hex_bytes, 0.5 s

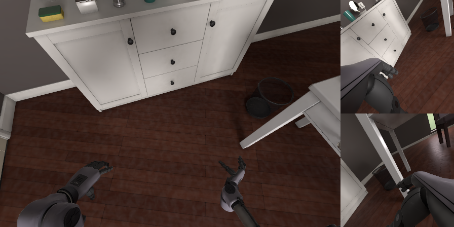R 343 891 167, -15 47 87, 99 0 17, 96, tips 15 -12 123, 26 106 124, 5 106 125, -16 106 122, -40 102 103. L -275 657 43, 0 100 0, -35 0 -94, 96, tips 15 12 123, 26 -105 124, 5 -106 125, -16 -106 122, -40 -102 103. Base. Head -20 62. Camera 1232, 0 88 47, 100 0 0

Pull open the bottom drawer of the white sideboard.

800800800800800800000800800800800800800800800800800800800800800800800800800800800800000800800800800800800800800800800800800800800800E6A842868800800
